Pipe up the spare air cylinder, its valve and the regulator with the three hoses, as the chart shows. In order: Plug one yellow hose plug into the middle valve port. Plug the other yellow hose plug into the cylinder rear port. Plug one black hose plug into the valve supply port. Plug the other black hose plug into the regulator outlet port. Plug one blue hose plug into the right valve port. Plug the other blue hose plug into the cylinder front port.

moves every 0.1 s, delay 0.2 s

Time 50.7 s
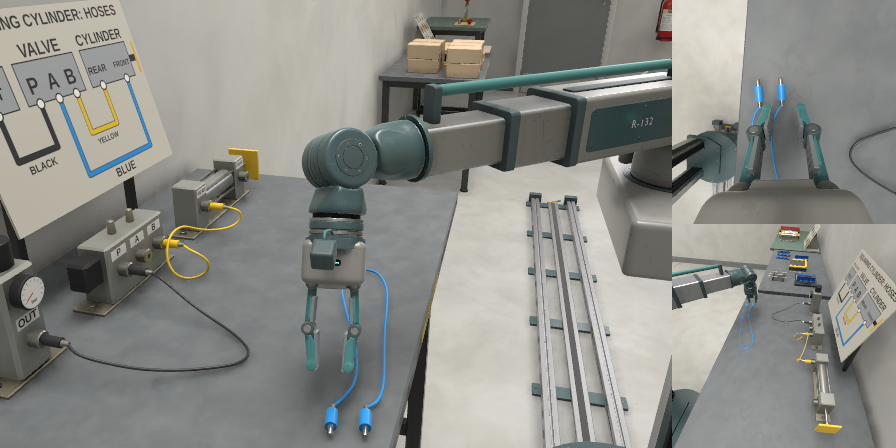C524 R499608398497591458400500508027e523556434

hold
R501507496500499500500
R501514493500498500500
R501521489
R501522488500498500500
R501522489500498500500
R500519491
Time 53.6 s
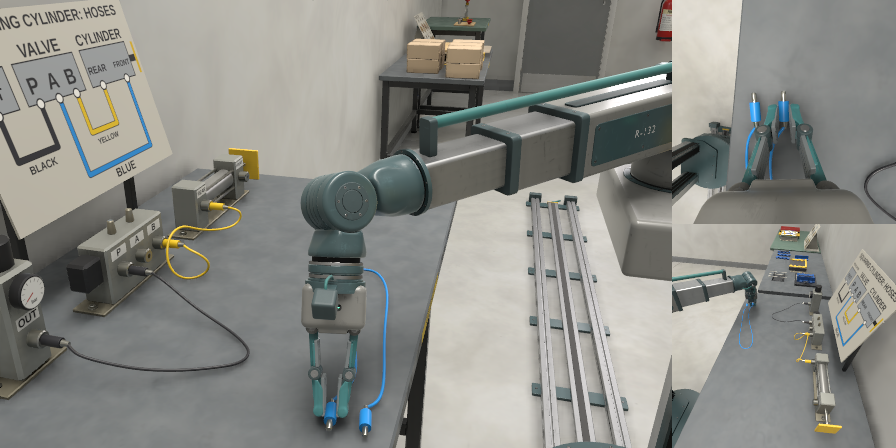C524 R500617392497591458400500507012e523564429

R480473528500523500500
R476483534500523500500
R474490537500523500500
R472495538500523500500
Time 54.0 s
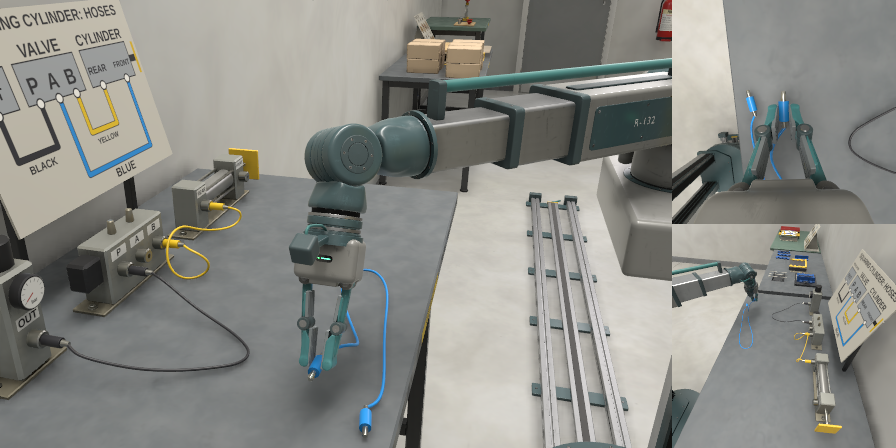C524 R495605398488591460405500530012e524554433

R472497539500523501500
R473498539500523501500
R473499539500523501500
R473499539500523500500
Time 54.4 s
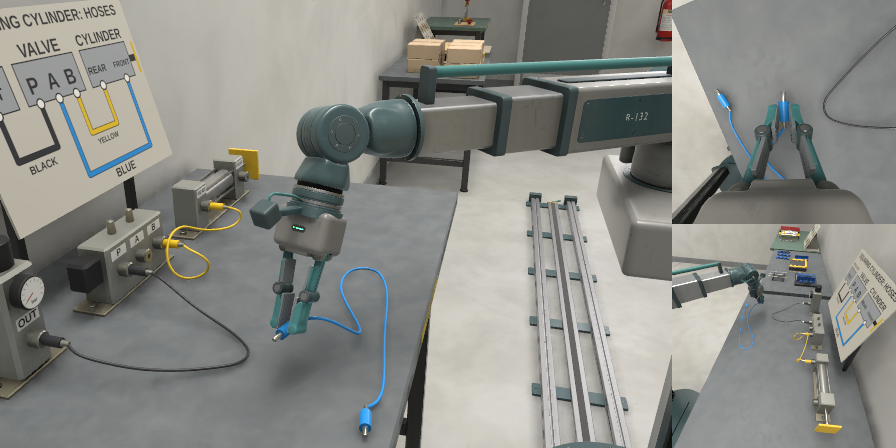C524 R486602411477591464416501555012e521551442

R472499539500523500500
R472498539501523500500
R473498539501523500500
R473498539501523500500
